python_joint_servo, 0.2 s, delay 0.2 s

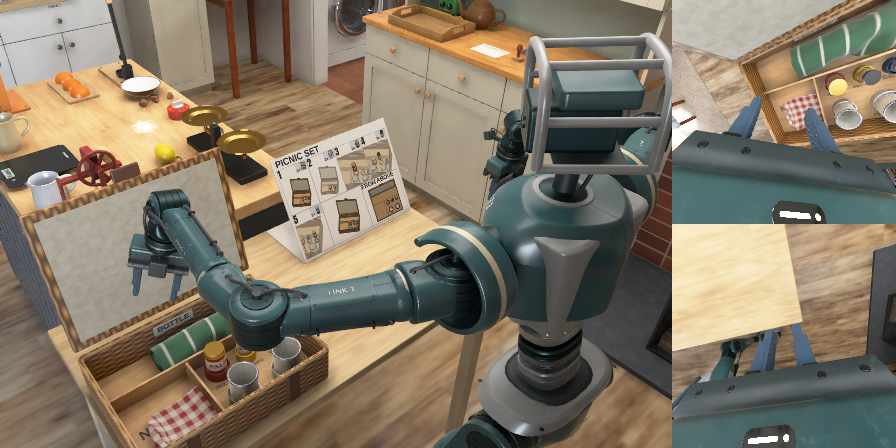R joints 81 79 -83 127 84 -86 48, 364 -318 233, 9 1 -100, 1 -100 -1, 24. L joints 88 69 -82 74 74 -88 -29, 510 554 280, 16 22 -96, -53 -81 -27, 61. Torso joints 459. Base. Camera -393 827 1102, 63 -50 -60, -62 -78 1
right.servo_j([1.407, 1.374, -1.442, 2.215, 1.461, -1.496, 0.835])
right.gripper.move(0.024)
left.servo_j([1.534, 1.207, -1.428, 1.287, 1.297, -1.530, -0.512])
left.gripper.move(0.061)
torso.move(0.459)
base.move(0.000, 0.000, 0.000)

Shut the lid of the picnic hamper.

left.servo_j([1.658, 1.058, -1.351, 1.156, 1.224, -1.479, -0.941])
left.gripper.move(0.090)
base.move(0.000, 0.000, -0.001)
